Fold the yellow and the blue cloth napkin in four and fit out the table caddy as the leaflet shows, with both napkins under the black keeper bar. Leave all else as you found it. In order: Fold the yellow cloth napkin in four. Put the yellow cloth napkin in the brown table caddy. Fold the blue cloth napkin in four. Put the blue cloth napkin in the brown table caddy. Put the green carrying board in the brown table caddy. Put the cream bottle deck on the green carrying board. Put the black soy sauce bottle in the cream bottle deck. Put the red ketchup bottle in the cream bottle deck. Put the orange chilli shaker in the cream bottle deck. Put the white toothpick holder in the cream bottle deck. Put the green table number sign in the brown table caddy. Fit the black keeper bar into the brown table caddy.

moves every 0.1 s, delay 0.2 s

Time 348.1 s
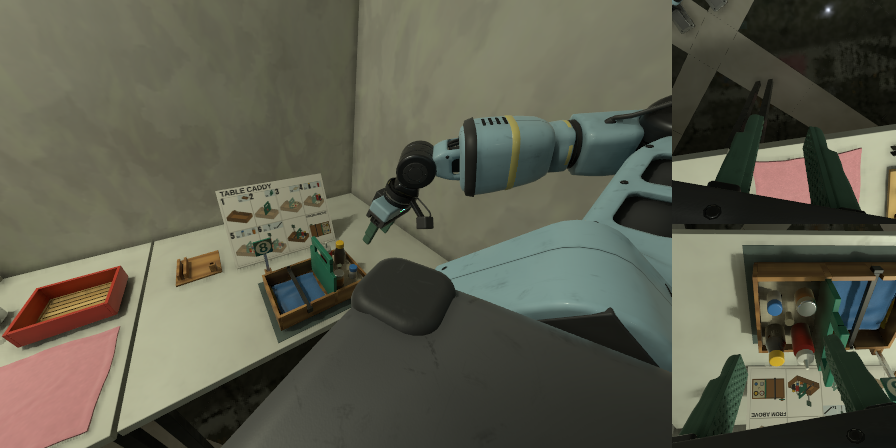C533 R524586370476594525428500431061e603517321 L372590232499600500401499488033e381552157 E450533

hold
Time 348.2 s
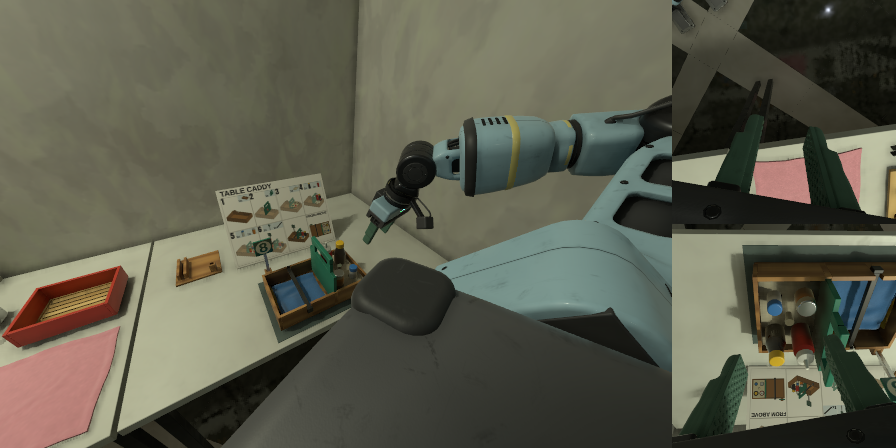C533 R524586370476594525428500431061e603517321 L372590232499600500401499488033e381552157 E450533

done
